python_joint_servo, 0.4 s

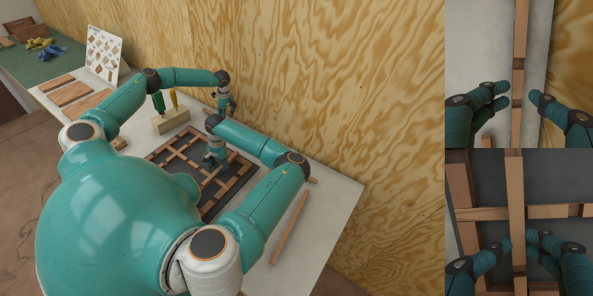R joints 92 22 -75 95 82 -90 1, 379 61 53, -3 -3 -100, -1 100 -3, 12, tips 0 -16 144, 12 13 146, -12 13 146. L joints 97 47 -92 58 -82 66 30, 652 232 63, 17 -1 -99, 98 -2 17, 23, tips 0 21 145, 12 -19 146, -12 -20 146. Torso joints 465. Base. Camera -32 -346 794, 50 46 -73, 65 -76 -3
right.servo_j([1.603, 0.385, -1.306, 1.661, 1.431, -1.564, 0.015])
right.gripper.move(0.012)
right.move_thumb(0.000, -0.016, 0.144)
right.move_index(0.012, 0.013, 0.146)
right.move_middle(-0.012, 0.013, 0.146)
left.servo_j([1.695, 0.815, -1.607, 1.018, -1.429, 1.157, 0.528])
left.gripper.move(0.023)
left.move_thumb(0.000, 0.021, 0.145)
left.move_index(0.012, -0.019, 0.146)
left.move_middle(-0.012, -0.020, 0.146)
torso.move(0.465)
base.move(0.000, 0.000, 0.000)

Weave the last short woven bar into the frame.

right.servo_j([1.586, 0.380, -1.320, 1.664, 1.413, -1.552, 0.020])
right.gripper.move(0.000)
right.move_thumb(0.000, 0.009, 0.131)
right.move_index(0.012, -0.006, 0.137)
right.move_middle(-0.012, -0.006, 0.137)
left.servo_j([1.695, 0.816, -1.607, 1.019, -1.429, 1.157, 0.529])
left.move_index(0.012, -0.020, 0.146)
left.move_middle(-0.012, -0.019, 0.146)
